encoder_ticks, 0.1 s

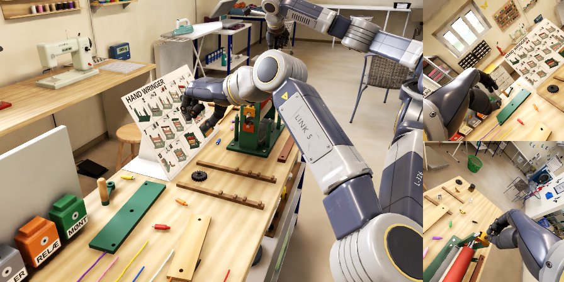R joints 12 101 -71 27 39 -102 76, 688 -305 304, 0 0 -100, 31 -95 0, 0, tips 15 42 124, 25 54 126, 6 51 125, -10 41 59, -22 41 53. L joints 88 79 -61 117 67 -64 25, 490 356 313, 43 0 -90, -90 0 -43, 24, tips 15 -27 124, 23 -66 125, 6 -67 125, -10 -40 66, -21 -39 60. Torso joints 607. Base. Camera 61 836 600, 56 -68 -47, -77 -63 0
2189,3192,1243,2355,2497,885,2917,0,15,42,124,25,54,126,6,51,125,-10,41,59,-22,41,53,3048,2947,1355,3374,2806,1323,2332,24,15,-27,124,23,-66,125,6,-67,125,-10,-40,66,-21,-39,60,607,0,0,2048

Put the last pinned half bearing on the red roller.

2189,3188,1243,2359,2495,881,2925,0,16,47,123,23,49,124,6,49,124,-10,41,59,-21,41,54,3048,2948,1355,3374,2806,1323,2332,25,15,-27,124,23,-67,125,6,-67,125,-10,-41,65,-21,-39,60,607,0,0,2048
